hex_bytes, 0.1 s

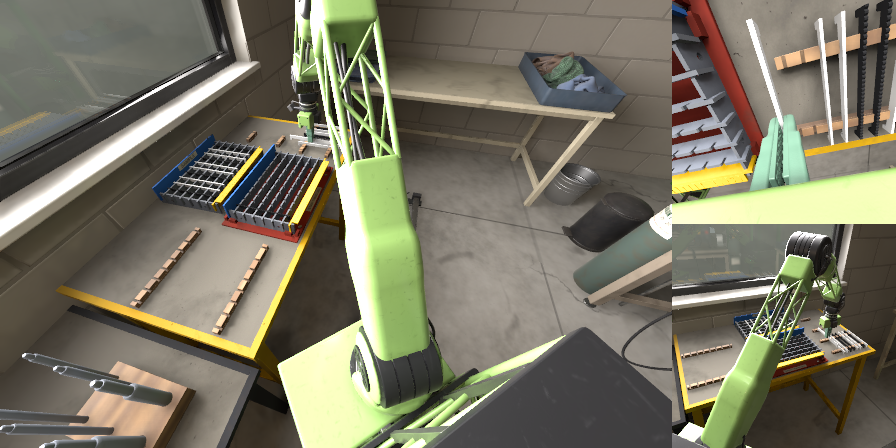R -103 556 928, 0 100 0, 27 0 96, 3. Base. Camera 627, 0 76 65, 100 0 0

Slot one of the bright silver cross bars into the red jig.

8186D97D6800800800FFF800800800
